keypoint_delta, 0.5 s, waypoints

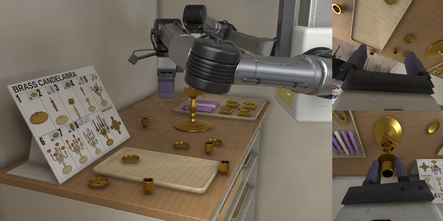R 112 184 1448, 0 100 0, -20 0 -98, 37. L 5 229 1072, 0 100 0, 6 0 100, 94. Base. Camera 1321, 0 26 97, 100 -1 0

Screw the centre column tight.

R500500500482500487517500511 L500500500 B500500500
